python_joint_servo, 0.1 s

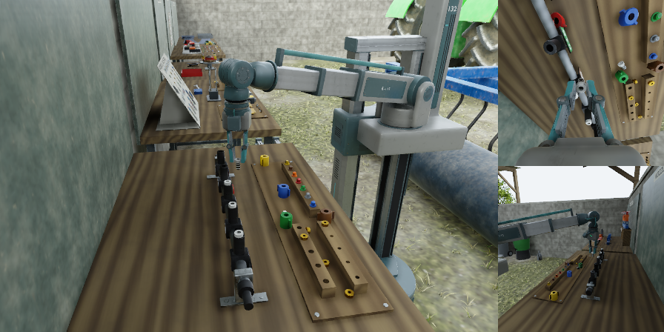R joints 67 100 140 140 0 -100 -48, 339 -668 185, 0 0 -100, 32 95 0, 18. Torso joints 651. Camera 1237 -783 568, -90 15 -41, 16 99 -1
arm.servo_j([1.164, 1.750, 0.140, 0.140, 0.002, -1.747, -0.834])
arm.gripper.move(0.018)
torso.move(0.651)

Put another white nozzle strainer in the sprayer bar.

arm.servo_j([1.249, 1.753, 0.142, 0.142, 0.002, -1.749, -0.876])
arm.gripper.move(0.013)
